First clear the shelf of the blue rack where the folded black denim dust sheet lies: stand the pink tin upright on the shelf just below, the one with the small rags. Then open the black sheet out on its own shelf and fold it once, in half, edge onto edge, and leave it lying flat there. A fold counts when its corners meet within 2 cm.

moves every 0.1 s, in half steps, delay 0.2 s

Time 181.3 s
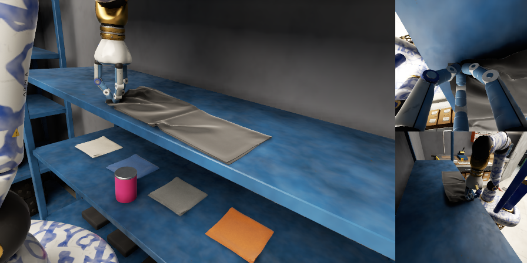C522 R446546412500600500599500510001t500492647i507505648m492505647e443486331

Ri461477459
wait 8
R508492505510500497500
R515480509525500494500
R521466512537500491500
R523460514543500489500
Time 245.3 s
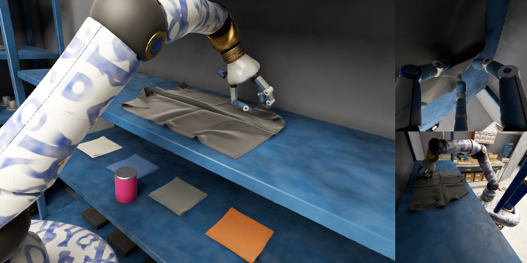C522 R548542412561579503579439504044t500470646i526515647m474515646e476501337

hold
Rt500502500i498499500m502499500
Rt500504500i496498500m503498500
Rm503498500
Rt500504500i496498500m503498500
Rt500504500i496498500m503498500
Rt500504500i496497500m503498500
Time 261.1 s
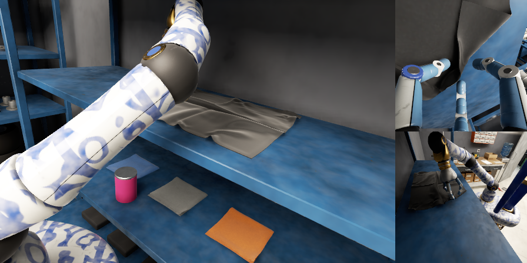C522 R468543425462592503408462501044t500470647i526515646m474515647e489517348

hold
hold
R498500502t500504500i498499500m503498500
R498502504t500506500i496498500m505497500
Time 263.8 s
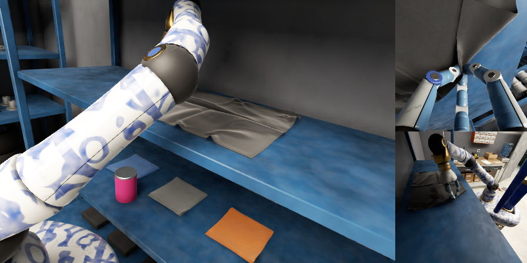C522 R467545426463593502407463501000t500495648i508506646m494507647e489518349

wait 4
Ri489492491m514489488
Ri509504500m490503500
Rm490502500
Ri512501500m488500499
Ri513503500m489501499
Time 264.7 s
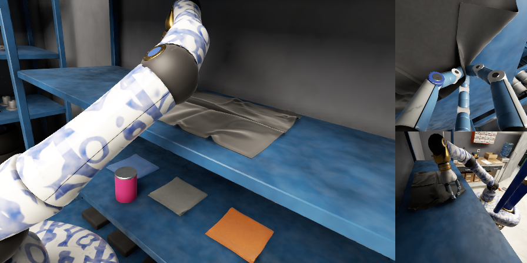C522 R467545426463593503407463501021t500518634i514512647m487513648e489518349

Ri513506500m489505499
Rm489506500
hold
hold
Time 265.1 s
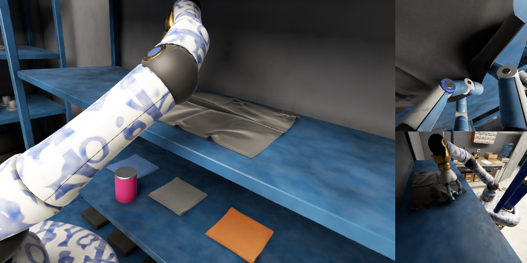C522 R467545426463593503407463501042t500530621i526515646m477514646e489518349

hold
hold
hold
hold
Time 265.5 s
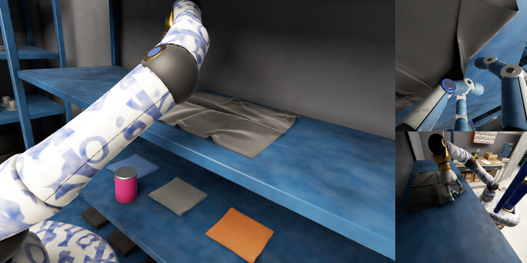C522 R467545426463593503407463501049t500530620i529517646m471517647e489518349

hold
hold
hold
R500498496500502506500
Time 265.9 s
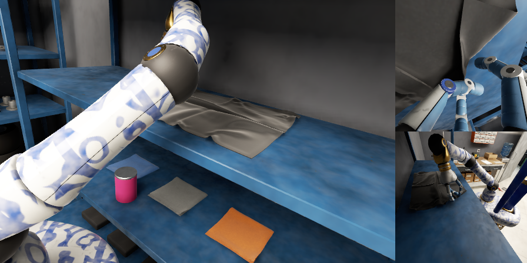C522 R467545426463593503407463501049t500530620i529517646m471517647e489518349

R503498492499502510500
R505498488501502512500
R503498488501502512500
R501498488499502512500
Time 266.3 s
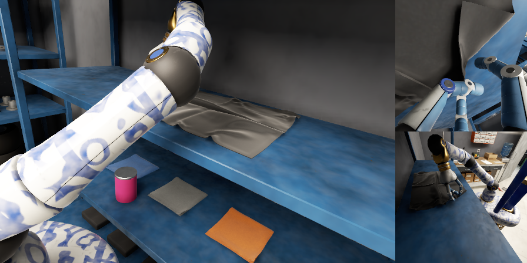C522 R468544425458591503409458502049t500530620i529517646m471517647e491519347

R503498488499502510500e517514491
R505498488499502510500
R505498486499500512500
R505498486499496512500
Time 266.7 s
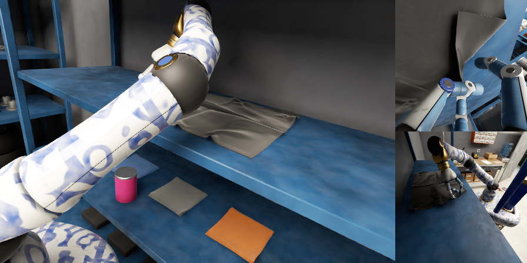C522 R468544422451587504413451503049t500530620i529517646m471517647e494521345

R505498486499494512500
R507500487499494510500
R507500487499494510500
R507500485499494510500
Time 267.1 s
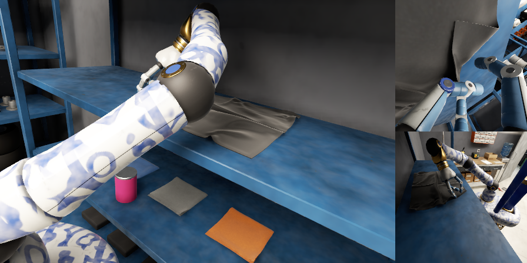C522 R469544419444583501417444501049t500530620i529517646m471517647e496524344

R508498481499496510500
R508498477
R510500473500498504500
R510500471
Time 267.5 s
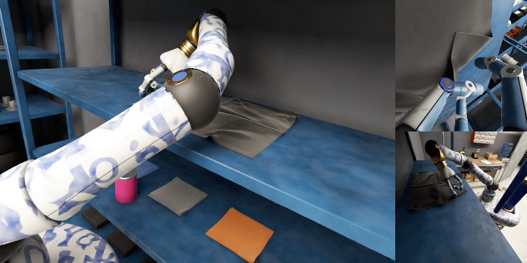C522 R471543415439579499421439499049t500530620i529517646m471517647e499526341

R510500473
R505498482
hold
hold
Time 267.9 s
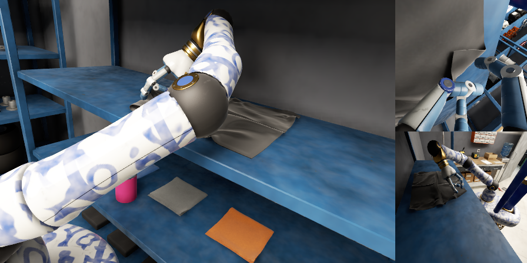C522 R472543410438578499422438498049t500530620i529517646m471517647e500526336

hold
R500500500
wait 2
R502478504t500472519i490495500m509494500
R503460512t500442526i495497500m505497500
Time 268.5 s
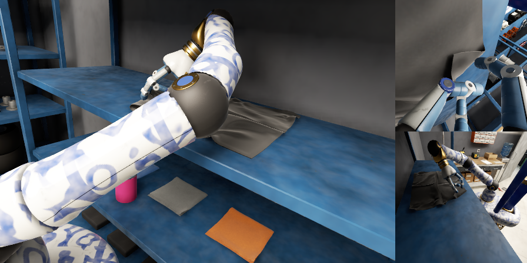C522 R472544410438578499422438499049t500530620i529517646m471517647e500526336

R498466530t500448521i501500500m499500500
R495482544t500467509
R492490550t500483502
R493492544t500491501
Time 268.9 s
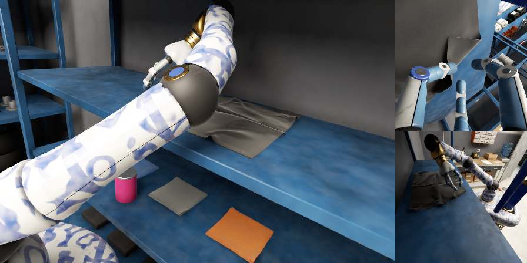C522 R472537416438578499422438498041t500476646i527515646m473515647e496524345

R494496526
hold
hold
hold
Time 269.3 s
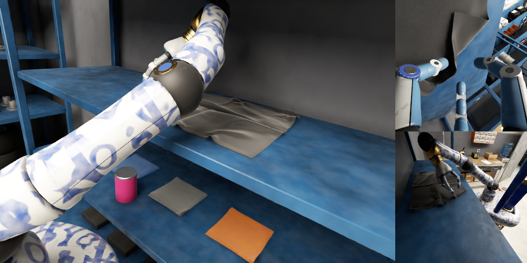C522 R471536422438578499422438498050t500467647i529516646m471516647e492524352

R494504506502506500500
R489510509504512500500
R487514509506514500500e520506470
R485514509506514502500
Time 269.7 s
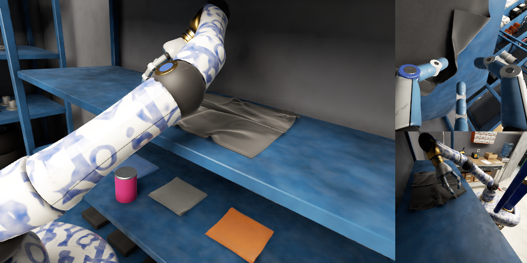C522 R470537423438578501422438500050t500467647i529516646m471516647e492524351

R479514506504510502500
R476512500504506500500
R479506492502504500500
R483502485
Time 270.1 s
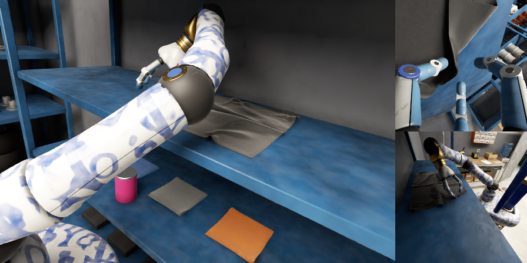C522 R467540424438578509422437505050t500467647i529516646m471516647e496525346

R492502477
R496500476
R500498476500498502500
R502498480500494502500
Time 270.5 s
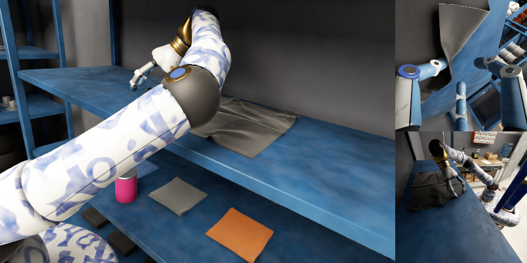C522 R464541420438578510422437505050t500467647i529516646m471516647e498524339

R503500484500492502500
R503500486498492502500
R503498486498492502500
R505498488498492502500
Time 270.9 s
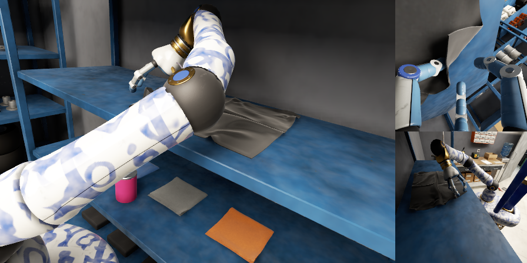C522 R464541417437577507423436502050t500467647i529516646m471516647e499524337

R505500488498490500500
R503500490498492500500
hold
hold
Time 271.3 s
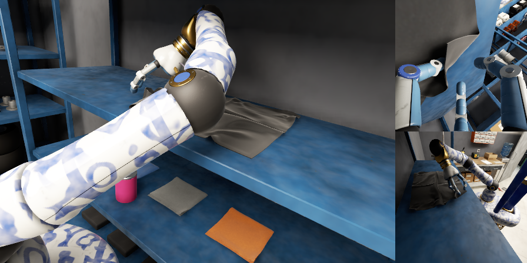C522 R465541414436577502423436498050t500467647i529516646m471516647e499525338

hold
R502500498t500503500i498499500m503499500
Rt500505500i496498500m505497500
R502500496t500505500i496498500
R502502496t500505500i496498500m505497500
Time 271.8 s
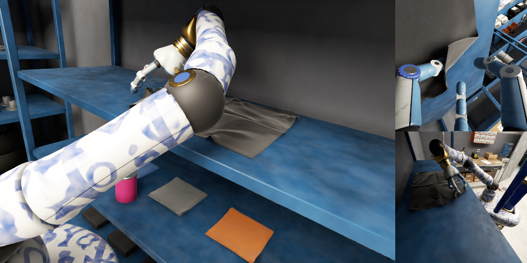C522 R465541414436577502423436498046t500469647i527515646m473515647e499525338

Rt500505500i496498500m505497500
R502502498t500505500i496498500m505497500
R502500498t500505500i496498500m505497500
R502500496t500505500i496498500m505497500
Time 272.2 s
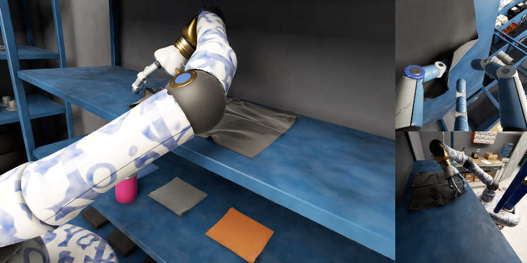C522 R466541413436577502423436498035t500475647i523513646m478512647e499525337

R502500496t500505500i496498500m505497500
R502502498t500505500i496498500m505497500
R502502498t500505500i496498500m505497500
R502500498t500505500i496498500m505497500
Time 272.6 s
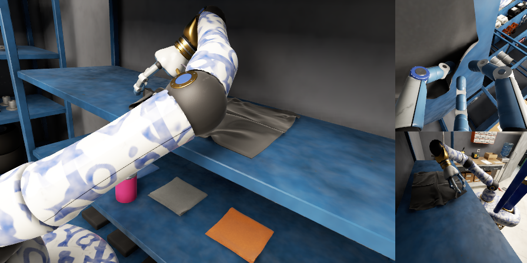C522 R466541413436577502423436498022t500482647i518511646m485509647e500525337

R502500496t500505500i496498500m505497500
Rt500505500i496498500m505497499
R502502498t500505500i496497500m505497499
R502500498t500505500i496497500m505497500
